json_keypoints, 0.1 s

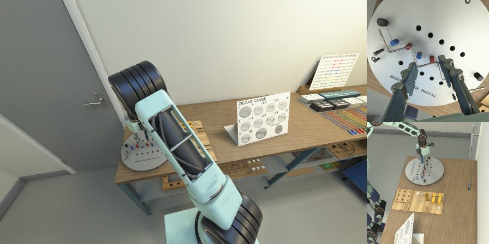R 523 262 79, 0 0 -100, 70 -71 0, 47. Base. Camera 1 119 694, 71 -15 -69, -20 -98 0
{"arm": {"points": [523.3, 262.8, 198.7, 499.6, 286.3, 78.6, 546.8, 238.1, 78.8]}, "base": [0.0, 0.0, 0.000]}

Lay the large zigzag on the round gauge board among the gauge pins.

{"arm": {"points": [523.1, 267.6, 184.7, 504.0, 286.8, 64.6, 542.4, 247.9, 64.7]}, "base": [-0.1, 0.0, 0.000]}
